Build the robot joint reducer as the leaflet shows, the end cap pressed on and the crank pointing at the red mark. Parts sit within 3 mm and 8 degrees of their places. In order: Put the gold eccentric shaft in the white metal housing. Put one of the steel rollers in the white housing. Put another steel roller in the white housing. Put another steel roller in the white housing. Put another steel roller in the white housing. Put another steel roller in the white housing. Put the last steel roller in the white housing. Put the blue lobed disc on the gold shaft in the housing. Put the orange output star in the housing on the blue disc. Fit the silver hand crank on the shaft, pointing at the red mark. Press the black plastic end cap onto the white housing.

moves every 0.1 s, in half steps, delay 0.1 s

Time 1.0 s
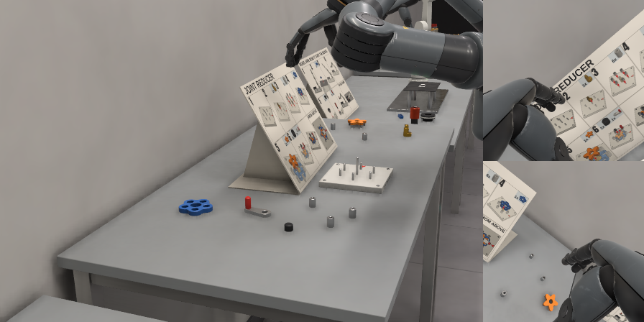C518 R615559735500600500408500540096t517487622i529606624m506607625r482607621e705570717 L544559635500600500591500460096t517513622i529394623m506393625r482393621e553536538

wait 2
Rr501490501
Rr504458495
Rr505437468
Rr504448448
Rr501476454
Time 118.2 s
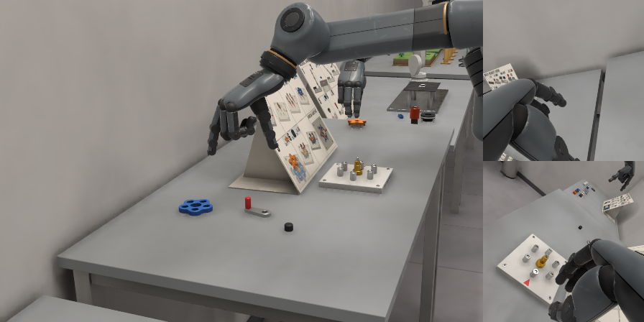C518 R575598669501600497461498408025t517526624i525568625m506567625r487540567e663548728 L497576514500600500596500527064t517508623i528400625m506456575r487460567e607524490

R482456571502536499500 L472540575501536502500
R483458570503536501500 L470540576501538502500
R485462569503532501500 L469542574500538500500
R485466562501530502500 L469542574500538500500
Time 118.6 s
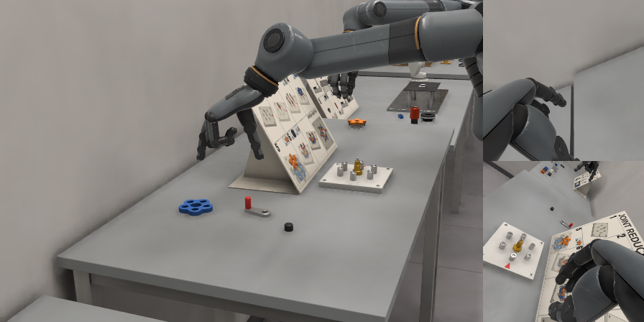C518 R571588684501600498438499422025t517526624i525568625m506567625r487540567e670542727 L491585530499600500600501499064t517508623i528400625m506456575r487460567e598528492

R487474552500526500500 L469540574501536502500
R489482544502520499500 L471540573501536502500
R491488536503516501500 L471542573500538500500
R494496525501512502500 L471542573500538500500
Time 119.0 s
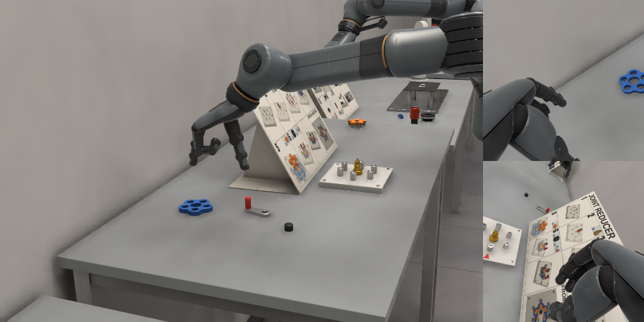C518 R568583696500600499424499435025t517526624i525568625m506567625r487540567e672540727 L484594546500600500596500471064t517508623i528400625m506456575r487460567e586534495

R497502515500508500500 L471542573503536501500e445530532
L471540573503536501500e446526539
L471542573501538502500
L471544573499538503500
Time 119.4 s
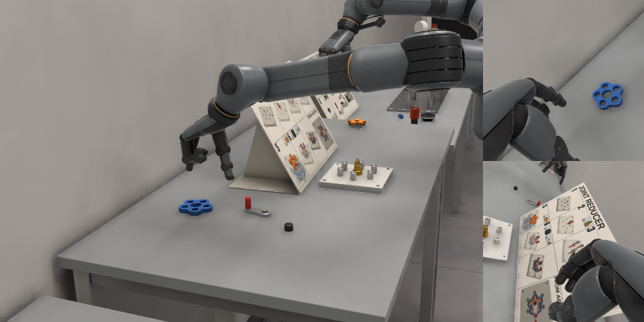C518 R567582700500600499420500441025t517526624i525568625m506567625r487540567e673539727 L477604562500600501584500445064t517508623i528400625m506456575r487460567e573541503

L471546573500536500500
L472546570500536500500
L472544567501536502500
L476542558499532503500
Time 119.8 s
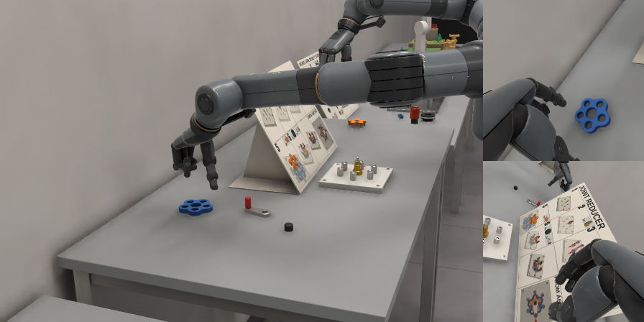C518 R567582700500600499420500441025t517526624i525568625m506567625r487540567e673539727 L471614578501600501565500424064t517508623i528400625m506456575r487460567e562550515

R500500500 L478538550499528503500
L484534540500524500500
L489528529500518500500
L494522517501512502500
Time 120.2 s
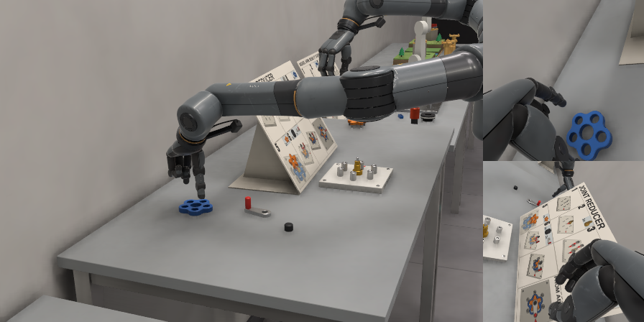C518 R567582700500600499420500441025t517526624i525568625m506567625r487540567e673539727 L466623589500600501547500412064t517508623i528400625m506456575r487460567e554559530

L498516508501508502500
hold
hold
hold
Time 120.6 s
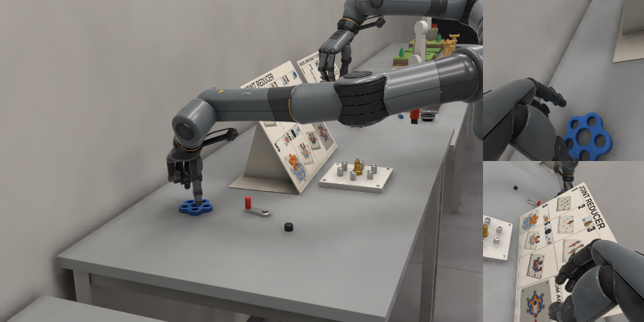C518 R567582700500600499420500441025t517526624i525568625m506567625r487540567e673539727 L466626592500600501541501409064t517508623i528400625m506456575r487460567e553562535

hold
L500510500
L500522500497500499500t500497500i500503500
L499528503t500495500i500505500
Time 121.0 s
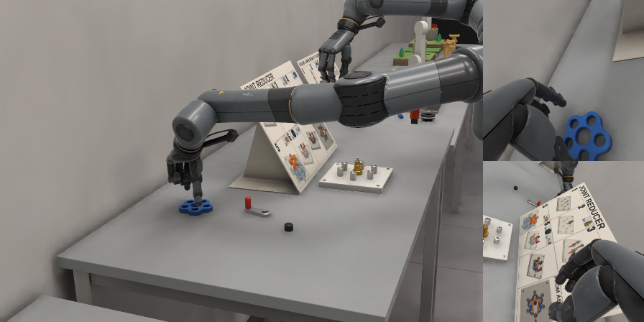C518 R567582700500600499420500441025t517526624i525568625m506567625r487540567e673539727 L466628592500600501541501409064t517508623i528400625m506456575r487460567e553562535

L499528503t500495500i500505500
L501524502t500495500i500505500
L502518499t500495500i500505500
L501510497t500495500i500505500
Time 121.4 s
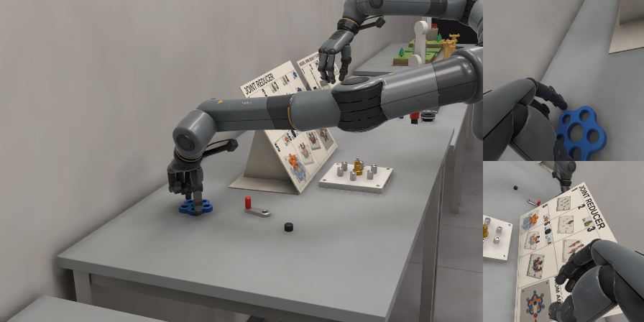C518 R567582700500600499420500441025t517526624i525568625m506567625r487540567e673539727 L466633592500600500541500409054t517501624i528407625m506456575r487460567e553565537

L500504500t500499500i500501500
Lt500494501i500507501m500500499r500500499
Lt500487501i499513501m500500497r500500497
Lt501482501i499517501
Lm500500497r500500497
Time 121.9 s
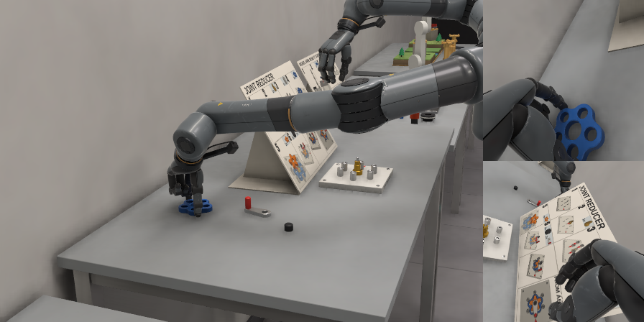C518 R567582700500600499420500441025t517526624i525568625m506567625r487540567e673539727 L466634592500600500541500409051t517500624i528409625m506456574r487460566e553566538

Li499516500m500500497r500500497
Lm500500497r500500497
L502500499m500500497r500500497
L502490496
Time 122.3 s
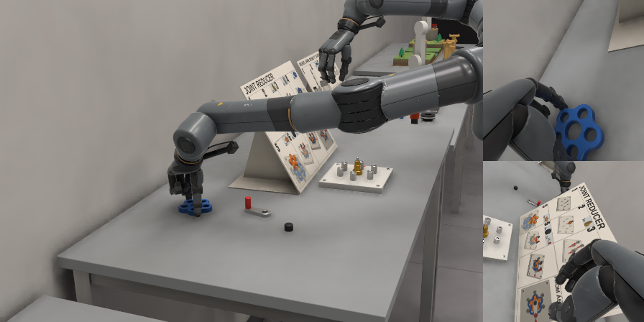C518 R567582700500600499420500441025t517526624i525568625m506567625r487540567e673539727 L466634592500600500541500409050t516499624i528409625m506456570r487460562e553566538

L506480490m500500497r500499497
L518472475500502500500e510474457
L532470460500504500500
L544468444500506500500t503483501m500500497r500499498
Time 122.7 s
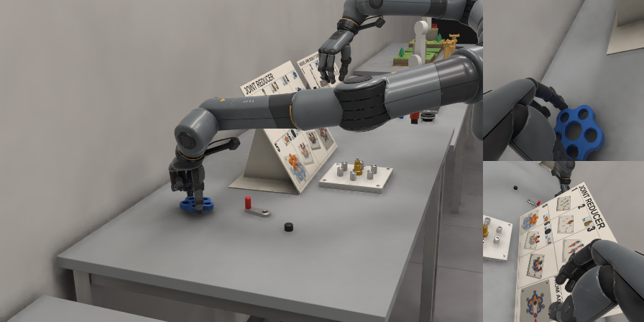C518 R567582700500600499420500441025t517526624i525568625m506567625r487540567e673539727 L467631590500600500541500409050t516499624i528409625m506456566r487459558e554563532

L554468434500506500500
L561468427500506500500
L566466424501508497500
L570466426501508497500
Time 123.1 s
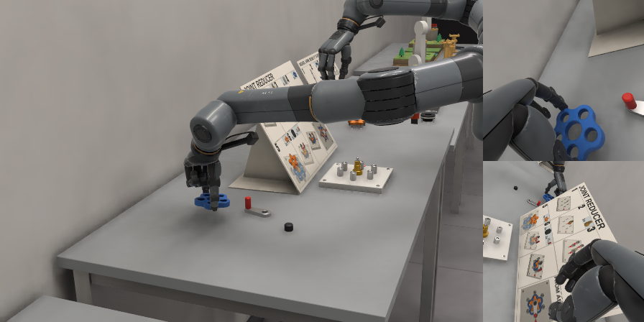C518 R567582700500600499420500441025t517526624i525568625m506567625r487540567e673539727 L478624576499600499537500407050t516499624i528409625m506456564r487458556e562556514

L573468427501508497500e560448437
L578468431501506497500e565438445
L579466437501506497500
L587468447
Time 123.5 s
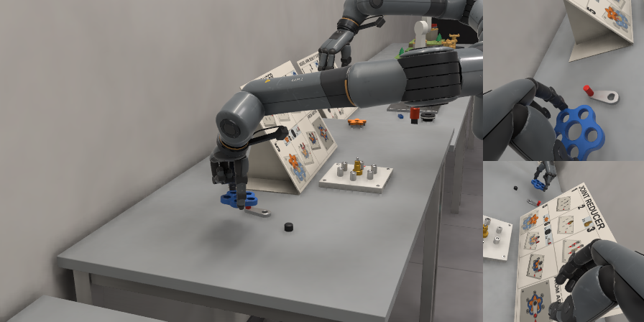C518 R567582700500600499420500441025t517526624i525568625m506567625r487540567e673539727 L494617561499600500532500405050t516499624i528409625m506456563r487458556e576544500

L590468463
L595472495499494498500
L590478531501488497500
L572486562501484497500
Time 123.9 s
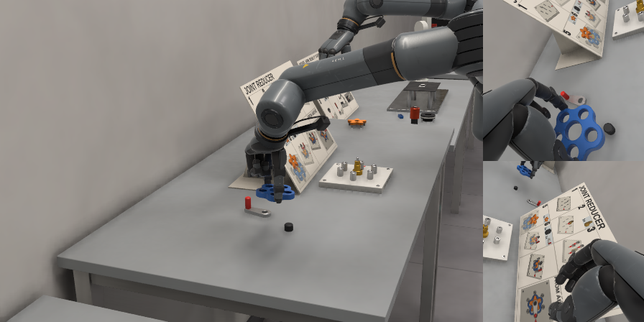C518 R567582700500600499420500441025t517526624i525568625m506567625r487540567e673540727 L514610553499600499532499405050t516499624i528409625m506456563r487458556e593531493

L551494583500482500500
L541502597500480500500
L534506601502478499500
L529506604502476499500
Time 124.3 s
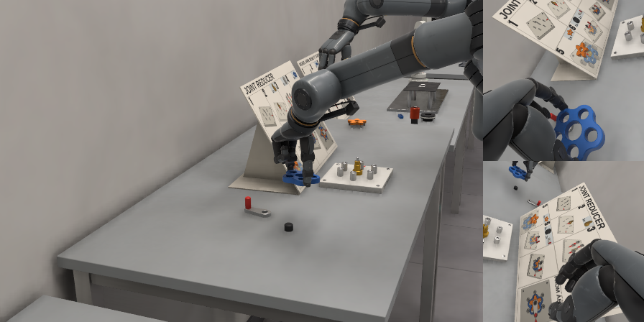C518 R567582700500600499420500441025t517526624i525568625m506567625r487540567e673540727 L526609570500600499544499410050t516499624i528409625m506456563r487458556e596527493

L525506606502476499500
L524508604500476500500
L523508602501474502500
L526506603501472502500
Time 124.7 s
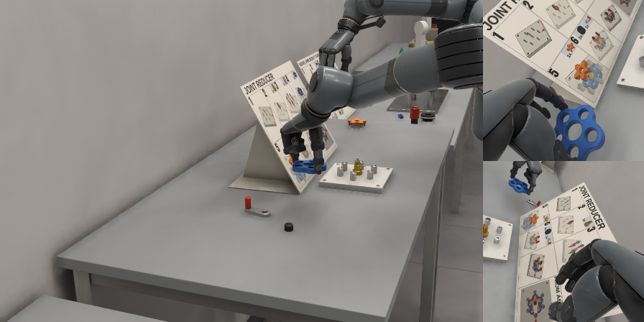C518 R567582700500600499420500441025t517526624i525568625m506567625r487540567e673539727 L532610593501600499559498419050t516499624i528409625m506456563r487458556e584540495

L531506600501470502500e422596565
L537508599501470502500
L544508599501468502500
L554508589501466502500
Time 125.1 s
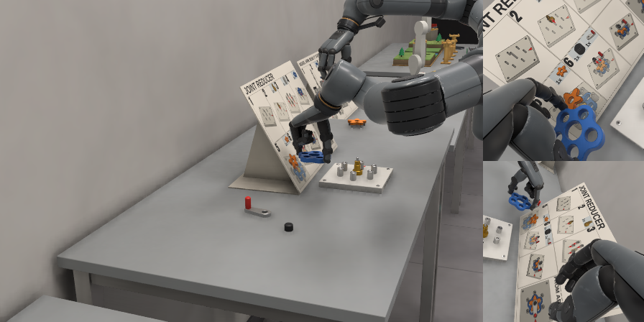C518 R567582700500600500420500441025t517526624i525568625m506567625r487540567e673539727 L539612615501600500575499434050t516499624i528409625m506456563r487458556e568561508

L565506578500466500500
L579504560500466500500
L587504537500466500500e481540597
L586506512500472500500t503482501m500499500r500499500
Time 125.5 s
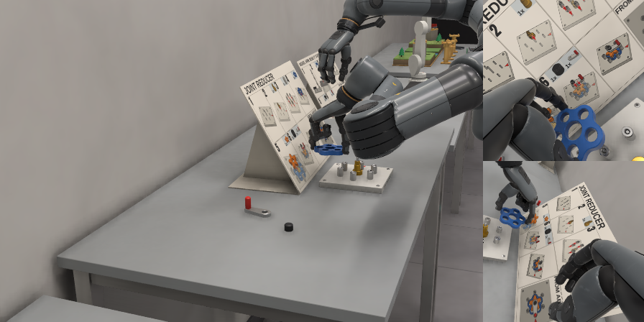C518 R567582700500600499420500441025t517526624i525568625m506567625r487540567e673539727 L553614632501600500590499456050t516499624i528409625m506456563r487458556e558577532

L573508494498480501500
L548522490500488500500
L521534492
L507532496499498498500
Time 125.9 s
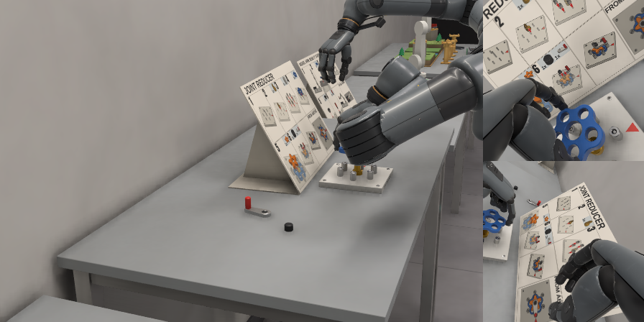C518 R567582700500600499420500441025t517526624i525568625m506567625r487540567e673539727 L569616633500600501596500471050t517499624i528409625m506455563r486457556e558583543

L502522499
L502512499
hold
hold
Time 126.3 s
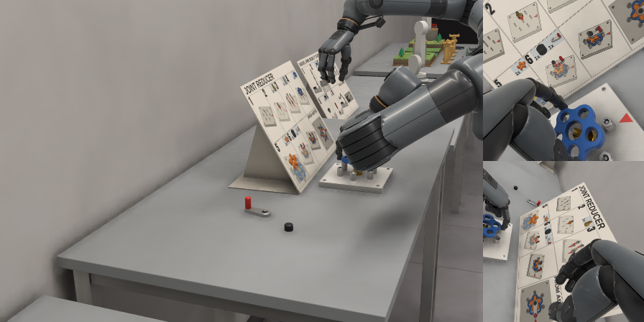C518 R567582700500600499420500441025t517526624i525568625m506567625r487540567e673539727 L570621633501600500596499472050t517499624i528409625m506455563r486457556e559586542

hold
L499504503502500499500
L502508503506500499500
L501512502508498498500
